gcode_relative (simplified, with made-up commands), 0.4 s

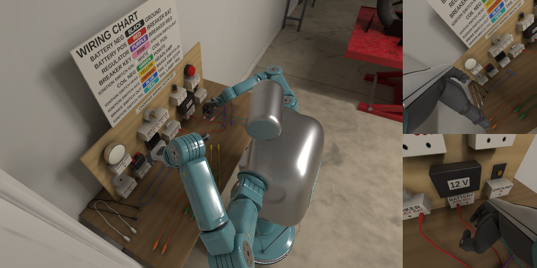R 528 -214 892, 17 61 -78, 78 -57 -27, 12, tips 17 28 107, 18 66 108, 6 43 74. L 329 341 1283, 0 0 -100, -100 0 0, 96, tips 15 12 123, 21 -106 124, 4 -106 125. Base. Camera 13 601 1927, 35 -52 -78, -87 -49 -6

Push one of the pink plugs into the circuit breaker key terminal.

T1 G91 G1 X-6.4 Y-39.0 Z-21.1 A-4.1 B-6.3 C13.1 S12.5
